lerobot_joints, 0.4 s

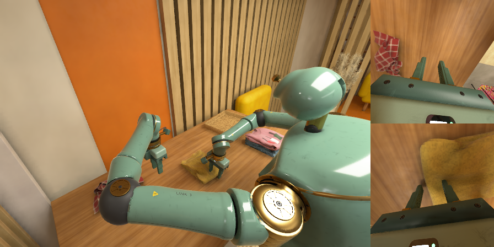R joints 87 17 -93 104 -146 103 -33, 456 -18 788, 12 1 -99, 99 0 12, 48. L joints 117 50 -97 99 -118 113 -79, 529 268 971, 0 0 -100, -100 0 0, 32. Torso joints 229. Base. Camera 37 504 1477, 67 -55 -50, -66 -75 -6
{"right_j1.pos": 86.5, "right_j2.pos": 17.1, "right_j3.pos": -93.4, "right_j4.pos": 104.3, "right_j5.pos": -146.4, "right_j6.pos": 103.1, "right_j7.pos": -33.4, "right_grip.pos": 44, "left_j1.pos": 116.9, "left_j2.pos": 50.4, "left_j3.pos": -96.6, "left_j4.pos": 98.9, "left_j5.pos": -117.8, "left_j6.pos": 113.3, "left_j7.pos": -79.1, "left_grip.pos": 29, "t1.pos": 229.2, "forward.pos": 0.0, "left.pos": 0.0, "turn_left.pos": 0.0}

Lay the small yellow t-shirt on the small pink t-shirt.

{"right_j1.pos": 85.4, "right_j2.pos": 16.8, "right_j3.pos": -94.0, "right_j4.pos": 103.0, "right_j5.pos": -147.0, "right_j6.pos": 101.8, "right_j7.pos": -33.4, "right_grip.pos": 44, "left_j1.pos": 116.8, "left_j2.pos": 50.4, "left_j3.pos": -96.6, "left_j4.pos": 98.8, "left_j5.pos": -117.8, "left_j6.pos": 113.3, "left_j7.pos": -79.1, "left_grip.pos": 29, "t1.pos": 229.2, "forward.pos": 0.0, "left.pos": -0.1, "turn_left.pos": 0.0}
